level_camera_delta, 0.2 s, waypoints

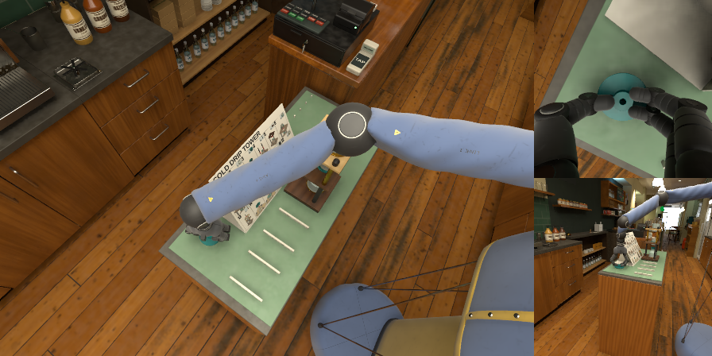R -134 1041 310, 0 100 8, 100 0 -8, 20, tips 0 -24 158, 15 18 160, -15 19 160. Base. Camera 1910, 7 88 47, 100 -8 0

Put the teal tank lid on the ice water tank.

R500500501500500500485t500504498i500495498m500495498 B500500500
